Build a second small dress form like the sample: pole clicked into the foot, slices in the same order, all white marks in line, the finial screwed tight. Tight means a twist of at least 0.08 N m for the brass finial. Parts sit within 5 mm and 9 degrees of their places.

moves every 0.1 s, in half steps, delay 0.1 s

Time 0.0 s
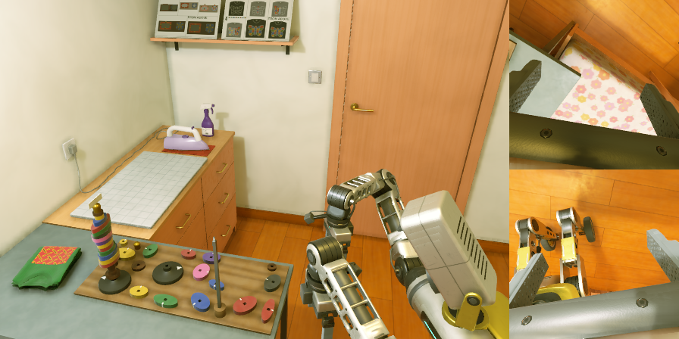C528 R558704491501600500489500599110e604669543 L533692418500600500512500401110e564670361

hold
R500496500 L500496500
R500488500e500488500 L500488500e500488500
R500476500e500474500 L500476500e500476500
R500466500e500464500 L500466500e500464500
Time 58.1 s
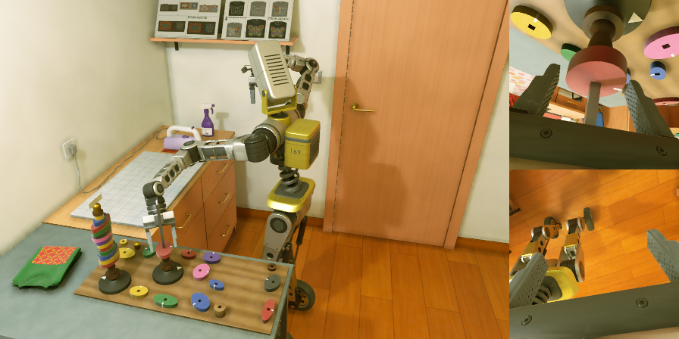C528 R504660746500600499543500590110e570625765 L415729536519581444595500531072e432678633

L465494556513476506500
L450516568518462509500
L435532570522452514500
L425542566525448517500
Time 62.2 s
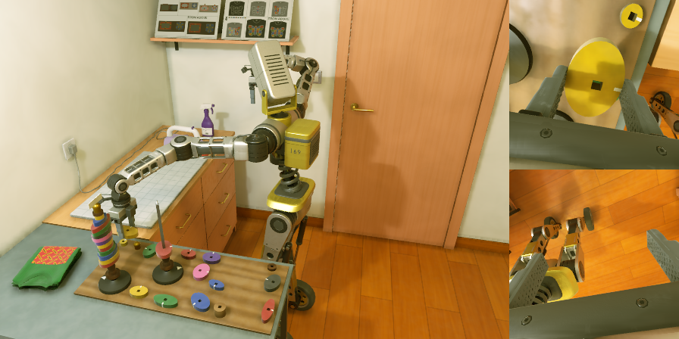C528 R504660746501600500543500590110e570625765 L373730568499600500536501593057e426664617

L553400514499516497500
L556400513501518498500
L559400508501518498500
L563402503499520497500
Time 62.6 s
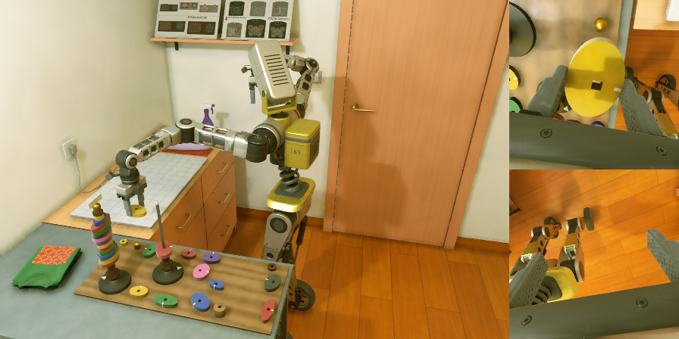C528 R504660746501600499543500590110e570625765 L385708571499600500547501588057e430650628

L567406496499522497500
L569408490501524498500
L571412480501526498500
L576418469499528497500
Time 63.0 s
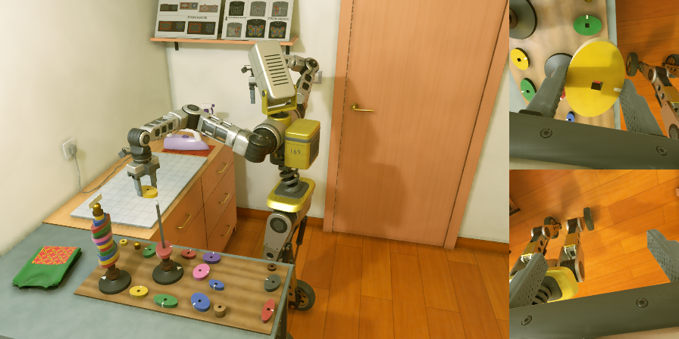C528 R504660746501600499543500590110e570625765 L399687571499600500561501579057e435638633

L577428455498530499500
L576438442498534499500
L573456429499536497500
L569474416501536498500
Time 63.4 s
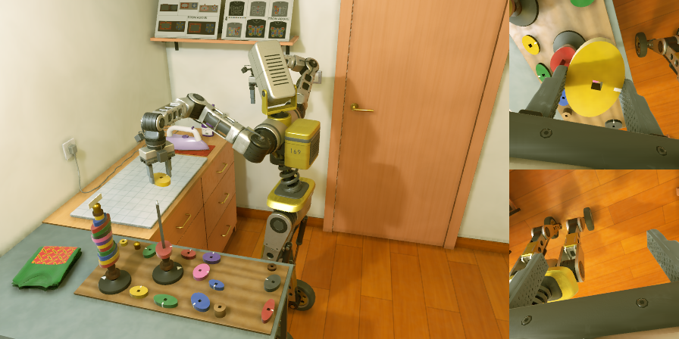C528 R504660746500600499543500590110e570625765 L415671562499600500577501563057e439626629

L554498411500538500500
L536518413498536499500
L509526436498528499500
L489524462498520499500
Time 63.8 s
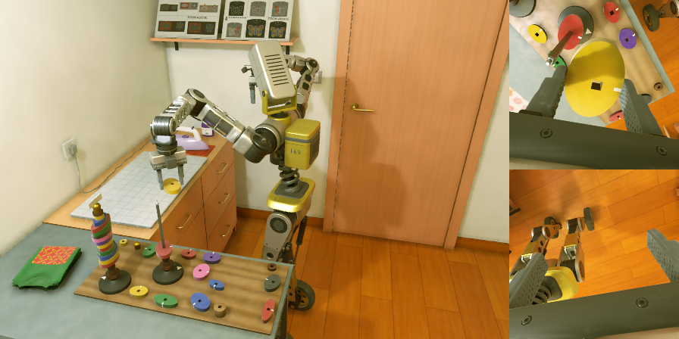C528 R504660746500600499543500590110e570625765 L427669543500600501592500540057e440618614

L489514483498512499500
hold
hold
hold
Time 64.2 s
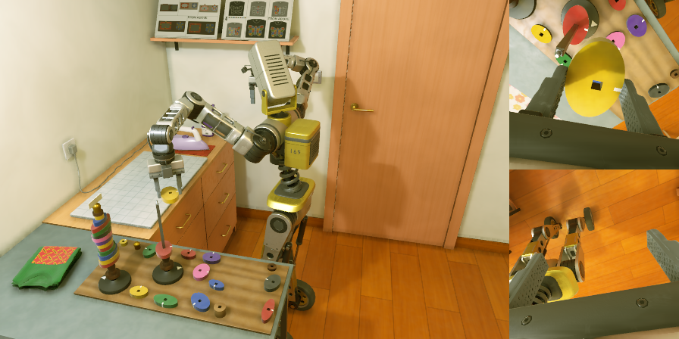C528 R504660746500600499543500590110e570625765 L426673538500600500595500530057e439619609

L481500500499500502509
L463502497
L456504495
L456506495502502501509
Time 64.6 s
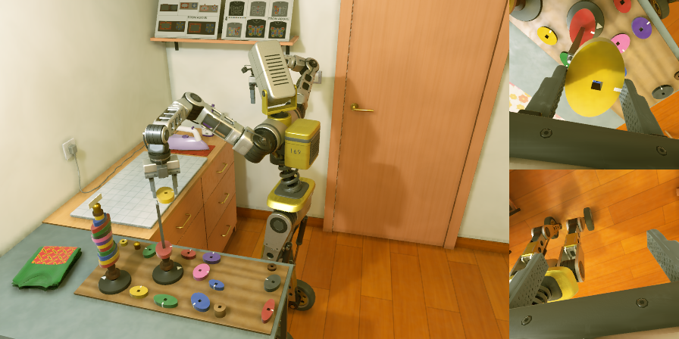C528 R504660746500600499543500590110e570625765 L421673537500600499595500530058e439619608

L462504496
L475506498500500500500
L487514498500500500509
L496522499
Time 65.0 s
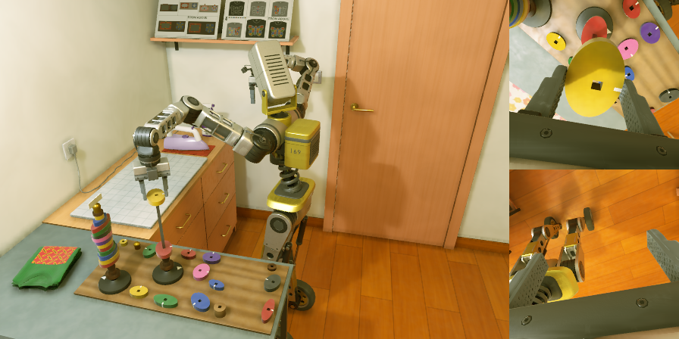C528 R504660746500600499543500590110e570625765 L414674537500600500596500530058e437622605

L500526500
L500528500
L500532500
L500536500504500501500
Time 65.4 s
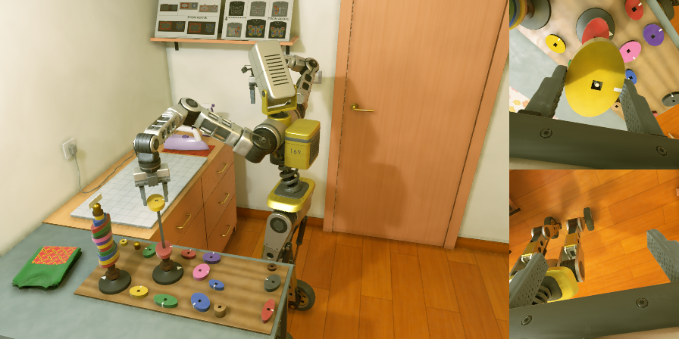C528 R504660746500600499543500590110e570625765 L414680537500600500596500530058e436624605

L499536502520500506500
L499532502533500512500
L499526502541500515509
L499524502543500514500
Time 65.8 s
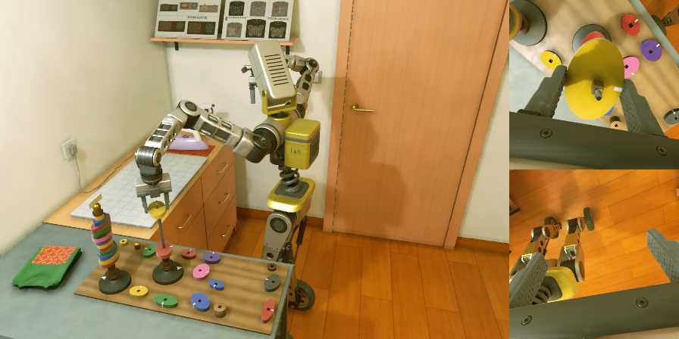C528 R504660746500600499543500590110e570625765 L413687537494598517596500530059e436624598

L499522502542500513500
L499520502542500513500
L499522502542500513500e532508416
L500524500539500514500e542508410
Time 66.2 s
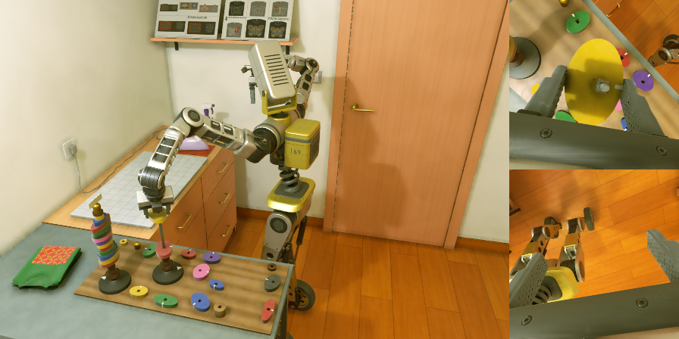C528 R504660746500600499543500590110e570625765 L413692537485587547596500529059e440625580

L500534500533500512500e539516423
L499548502523498508500e522530441
L499568502
L500584500500500500500
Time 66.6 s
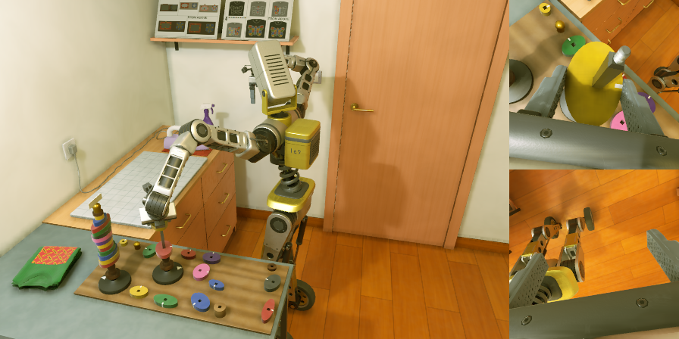C528 R504660746500600499543500590110e570625765 L413701538479573565595500530059e447629564

L501588498
L499582497
L500564500
L500544500497500501500
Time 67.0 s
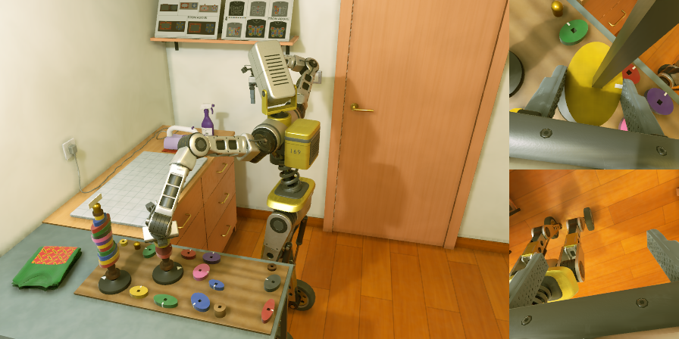C528 R504660746500600499543500590110e570625765 L413719537480573565596500530058e446638559

L500530500
L500520500
L500510500
L500504500500500500514
